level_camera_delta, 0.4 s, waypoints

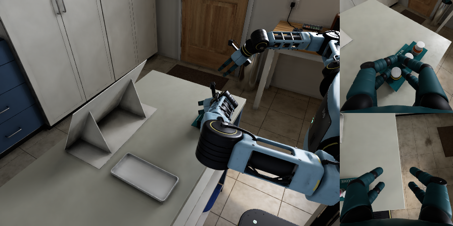R 274 601 1043, -47 82 34, 59 0 81, 54, tips 19 -35 131, 19 35 131, -19 35 131, -19 -35 131. L 158 656 807, -12 68 73, 99 0 17, 0, tips 19 8 128, 19 -5 126, -19 -17 131, -19 16 131. Base. Camera 757, -1 65 76, 100 1 0

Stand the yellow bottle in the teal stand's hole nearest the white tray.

R500500500500500500501t500500500i500500500m500500500r500501501 L500507500501499500500t500498499i500503498m500516494r500483493 B500500500
